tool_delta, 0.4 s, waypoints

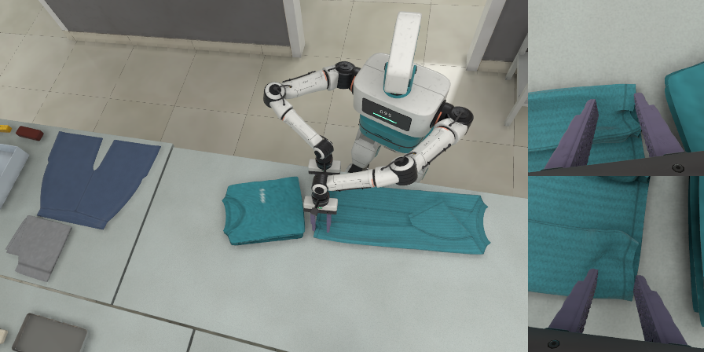R -27 1686 771, -3 99 -17, -99 0 16, 48. L -58 1682 583, -6 94 -34, -99 -1 17, 48. Base. Camera 2540, -16 88 44, 98 18 0

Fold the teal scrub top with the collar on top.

R493496532500500500500 L491496533 B500500500
